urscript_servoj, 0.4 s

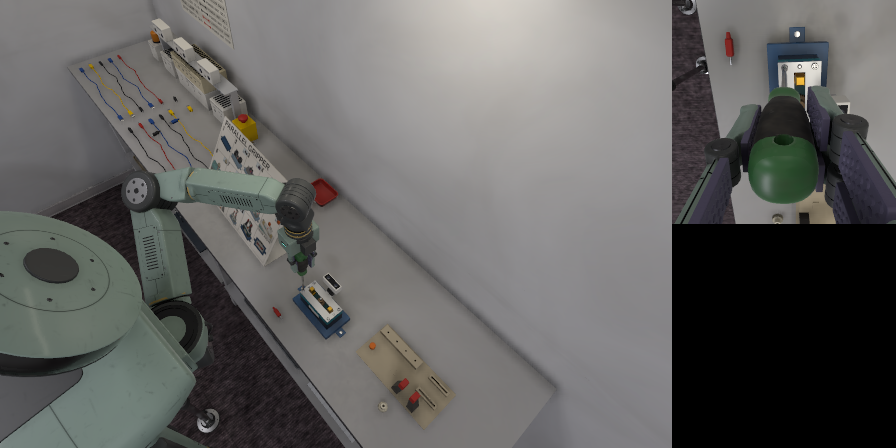R joints -66 116 61 120 52 99 -146, 559 -30 237, 0 0 -100, 99 -14 0, 30. Torso joints 612. Base. Camera 232 -424 1094, 45 39 -81, 68 -73 3
servoj([-1.1529, 2.0279, 1.0584, 2.0980, 0.9082, 1.7278, -2.5490])
rq_move(191)
set_torso([0.612])
set_base([0.000, 0.000, 0.0000])

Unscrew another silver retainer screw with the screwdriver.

servoj([-1.0610, 1.8856, 0.9979, 2.0995, 0.9849, 1.8618, -1.7725])
rq_move(254)
set_base([0.000, 0.000, 0.0001])
